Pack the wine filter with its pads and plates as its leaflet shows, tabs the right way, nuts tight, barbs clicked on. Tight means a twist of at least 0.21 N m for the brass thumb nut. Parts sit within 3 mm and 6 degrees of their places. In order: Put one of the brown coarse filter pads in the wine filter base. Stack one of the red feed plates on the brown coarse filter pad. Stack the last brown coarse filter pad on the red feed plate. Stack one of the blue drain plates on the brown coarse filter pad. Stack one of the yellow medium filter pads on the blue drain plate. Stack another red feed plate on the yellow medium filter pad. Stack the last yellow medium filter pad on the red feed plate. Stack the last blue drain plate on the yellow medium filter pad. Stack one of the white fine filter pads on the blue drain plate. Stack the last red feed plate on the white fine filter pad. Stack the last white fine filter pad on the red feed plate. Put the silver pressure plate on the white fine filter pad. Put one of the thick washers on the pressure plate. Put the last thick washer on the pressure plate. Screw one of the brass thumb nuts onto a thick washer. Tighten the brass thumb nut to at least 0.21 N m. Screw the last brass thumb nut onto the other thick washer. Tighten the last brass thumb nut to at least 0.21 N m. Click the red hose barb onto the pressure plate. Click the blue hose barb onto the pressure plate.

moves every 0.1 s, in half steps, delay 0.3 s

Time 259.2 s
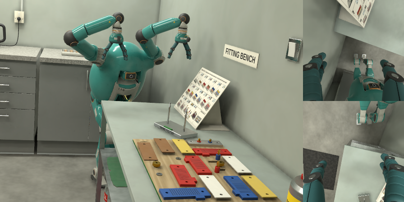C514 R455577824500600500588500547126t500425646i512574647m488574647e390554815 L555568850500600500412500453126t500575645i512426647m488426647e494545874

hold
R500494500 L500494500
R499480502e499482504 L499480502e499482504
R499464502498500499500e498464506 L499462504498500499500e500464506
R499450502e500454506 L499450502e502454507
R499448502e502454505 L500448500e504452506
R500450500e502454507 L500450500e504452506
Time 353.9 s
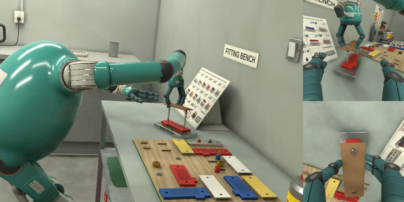C514 R542611706502600496579501562051t500465646i512534647m488533647e519561637 L510612722583509445445500416126t500575645i512426647m488426647e393594783

R500514500
R500510500
R500510500
R500510500
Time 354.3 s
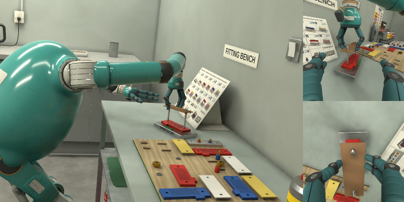C514 R542614706502600496579501561051t500465646i512534647m488533647e519561637 L510612722583509445445500416126t500575645i512426647m488426647e393594783

R500510500
R500510500
R501512498
R499512497
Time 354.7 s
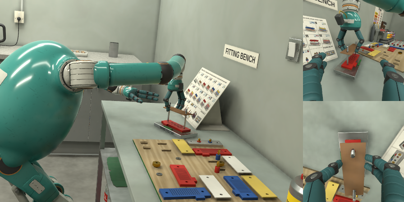C514 R542616706502600496579500562051t500465646i512534647m488533647e519563637 L510612722583509445445500416126t500575645i512426647m488426647e393594783

R498510499
R500510500
R500510500
R500510500
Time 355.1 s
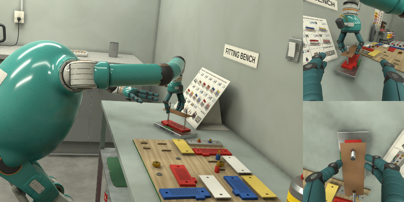C514 R542619706502600496579501562051t500465646i512534647m488533647e519564637 L510612722583509445445500416126t500575645i512426647m488426647e393593783

R500510500
R500510500
R500510500
R500512500
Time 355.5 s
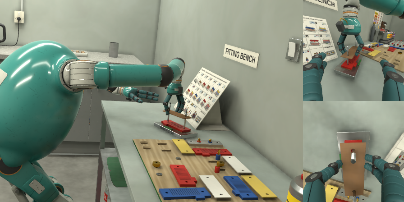C514 R542621706502600496579500562051t500465646i512534647m488533647e519565636 L510612722583509445445500416126t500575645i512426647m488426647e393593783

R500512500
R500510500
R500510500
R500510500
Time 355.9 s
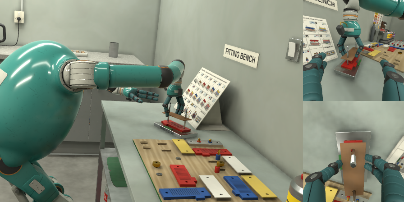C514 R542623706502600496579500562051t500465646i512534647m488533647e519566636 L510612722583509445445500416126t500575645i512426647m488426647e393593783

R500512500
R499512502
R499512502
R500510500
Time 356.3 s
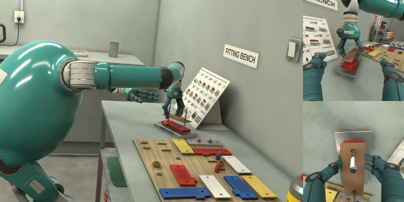C514 R542625706502600496579501562051t500465646i512534647m488533647e519568636 L510612722583509445445500416126t500575645i512426647m488426647e393593783

R500510500
R500510500
R500510500
R500508500
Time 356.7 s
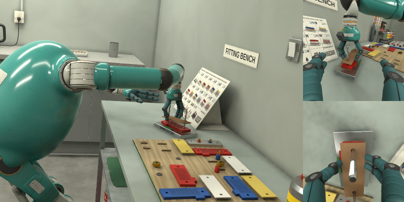C514 R542628706502600496579501561051t500465646i512534647m488533647e519569637 L510612722583509445445500416126t500575645i512426647m488426647e393593783

hold
R500504500
R500504500
hold
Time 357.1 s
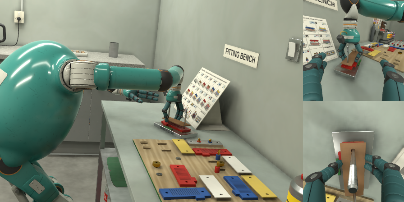C514 R542630706502600496579500562051t500465646i512534647m488533647e519570637 L510612722583509445445500416126t500575645i512426647m488426647e393593783

hold
Rt500509498i500493498m500493498
Rt500503500i500498500m500497500
Rt500499500i500501500m500501500
Rt500498500i500502500m500502500
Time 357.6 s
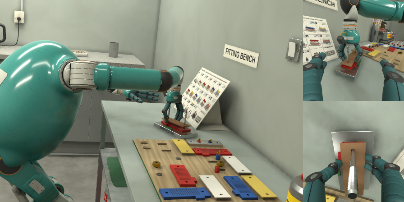C514 R542631706502600496579500562051t500465646i512534647m488533647e519570637 L510612722583509445445500416126t500575645i512426647m488426647e393593783

Rt500497500i500503500m500503500
Rt500496500i500504500m500504500
Rt500496500i500504500m500504500
hold
